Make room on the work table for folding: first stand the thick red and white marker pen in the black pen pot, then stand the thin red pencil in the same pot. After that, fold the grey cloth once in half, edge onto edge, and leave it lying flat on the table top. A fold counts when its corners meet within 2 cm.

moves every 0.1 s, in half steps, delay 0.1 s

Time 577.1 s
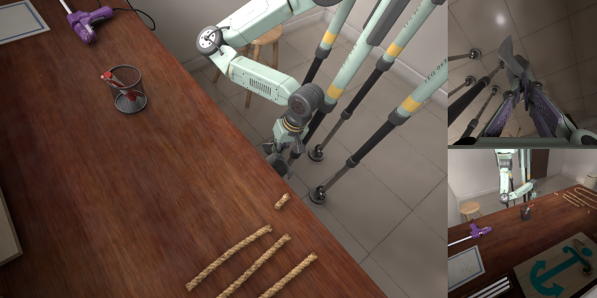C557 R564678364499600501402500478005e507632431

hold
hold
hold
hold
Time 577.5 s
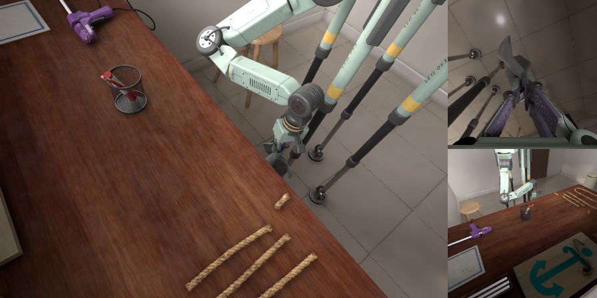C557 R564678364499600501402500478005e507632431

R500498500
R496488499
R488468496500502498500e483476491
R481442493e467452481
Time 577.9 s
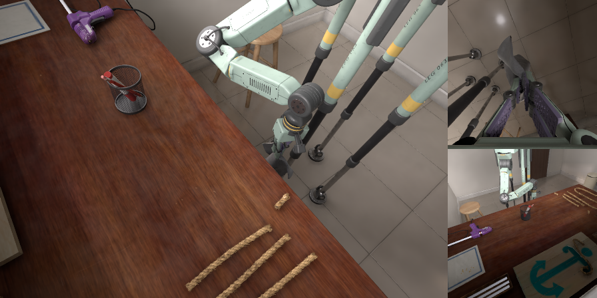C557 R564676364500600501402500478005e505630430

R479416491500502498500e458434471
R483394491500500498500e455420463
R491380495500498498500e458408459
R500376500500496498500e462402458
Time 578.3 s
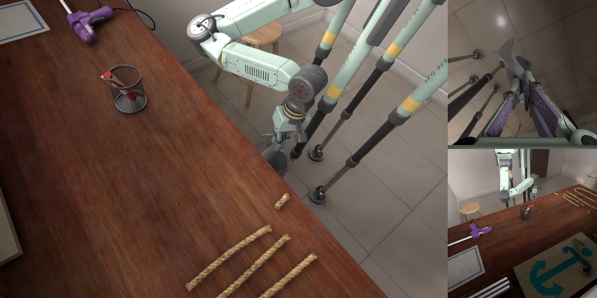C557 R559657362501600500402501479005e496614423

R509384507500494500500e470404459
R514402514500492500500e481420465
R514426514502492500500e488436474
R510452512502494500500
